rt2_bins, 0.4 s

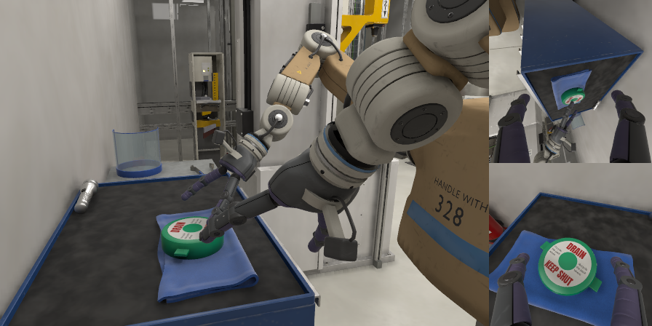R 491 -284 86, 74 18 -64, 23 -97 0, 126, tips 0 -75 146, 0 74 147. L 438 -4 149, 27 -57 -78, 96 9 28, 126, tips 0 74 146, 0 -74 146. Camera 556 364 355, -23 -93 -27, -97 24 -1

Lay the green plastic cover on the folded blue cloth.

0 123 109 156 130 128 115 0 128 128 128 128 128 128 128 128 128 128 128 128 0 128 128 128 128 128 128
